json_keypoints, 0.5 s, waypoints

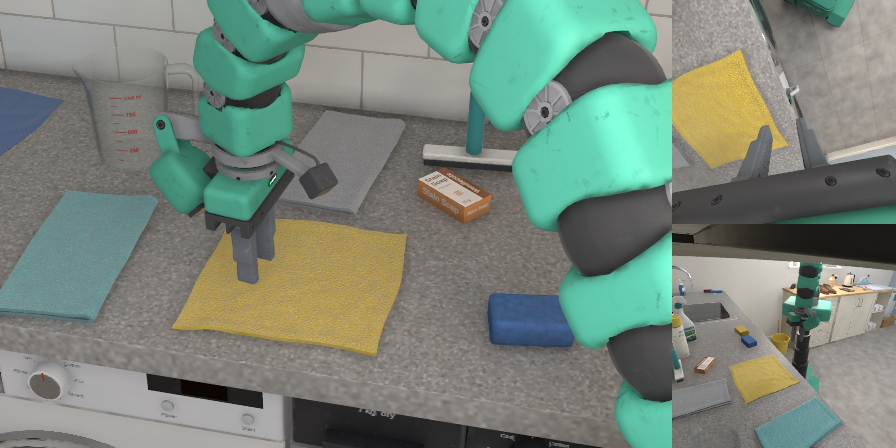R 648 38 152, 4 -5 -100, -59 80 -7, 30. Camera -187 475 827, 70 -45 -56, -53 -85 1
{"arm": {"points": [642.5, 44.5, 272.0, 662.5, 18.0, 154.1, 633.0, 58.1, 150.6]}}

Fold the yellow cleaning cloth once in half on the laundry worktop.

{"arm": {"points": [671.0, 15.9, 194.9, 697.2, -10.1, 78.0, 661.4, 24.4, 73.0]}}
